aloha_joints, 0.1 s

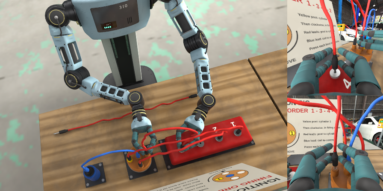R joints 38 7 -58 78 129 57 -5, 672 -31 962, 100 -8 0, -8 -100 0, 11, tips 19 -13 131, 19 14 131, -19 14 132, -19 -15 131. L joints 36 25 -34 62 135 -33 -9, 686 119 926, 68 -73 0, -73 -68 0, 12, tips 19 14 131, 19 -14 131, -19 -15 131, -19 14 131. Torso joints 681. Base. Camera 907 -48 1878, -45 7 -89, 27 96 -6
[0.622, 0.438, -0.589, 1.085, 2.360, -0.579, -0.159, 0.10, 0.019, 0.014, 0.131, 0.019, -0.014, 0.131, -0.019, -0.015, 0.131, -0.019, 0.014, 0.131, 0.670, 0.128, -1.010, 1.362, 2.243, 1.003, -0.095, 0.10, 0.019, -0.013, 0.131, 0.019, 0.014, 0.131, -0.019, 0.014, 0.132, -0.019, -0.015, 0.131, 0.681, 0.000, 0.000, 0.000]

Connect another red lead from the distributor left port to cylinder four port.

[0.622, 0.437, -0.589, 1.084, 2.360, -0.580, -0.159, 0.02, 0.019, 0.009, 0.131, 0.019, -0.009, 0.131, -0.019, -0.016, 0.131, -0.019, 0.013, 0.131, 0.669, 0.128, -1.010, 1.361, 2.242, 1.003, -0.094, 0.02, 0.019, -0.008, 0.131, 0.019, 0.009, 0.131, -0.019, 0.014, 0.131, -0.019, -0.013, 0.131, 0.681, 0.000, 0.000, 0.000]
